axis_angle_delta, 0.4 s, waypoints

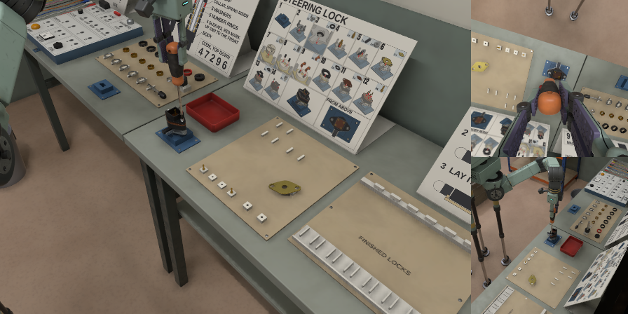R 661 -49 254, 0 0 -100, -16 99 0, 31. Base. Camera 154 -678 682, 55 49 -68, 66 -75 0

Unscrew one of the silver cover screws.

position: -0.1 -0.1 -0.4; rotation: 0.00 0.00 1.00 36.7; gripper: 2.2
base: 0.0 0.0 0.0
